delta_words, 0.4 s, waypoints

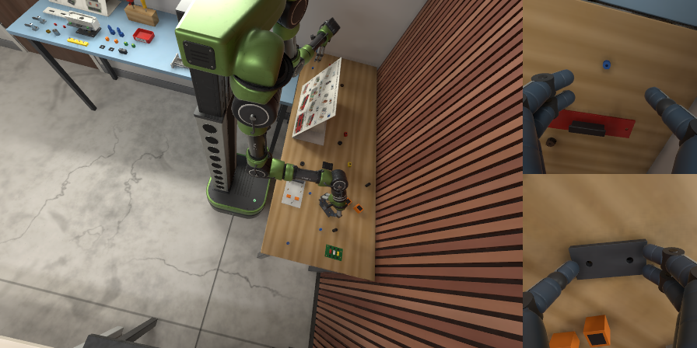R 456 1046 282, 0 100 0, -53 0 85, 64, tips 0 -41 145, 12 40 147, -12 41 147. L 478 965 1294, 0 100 0, 10 0 99, 72, tips 0 45 145, 12 -44 147, -12 -44 147. Base. Camera 1069, 10 91 40, 99 -11 0

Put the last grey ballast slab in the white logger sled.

R left 1 up 5 close 20t500522496i500483498m500483498 L right 0 close 1t500500500i500500500 B500500500
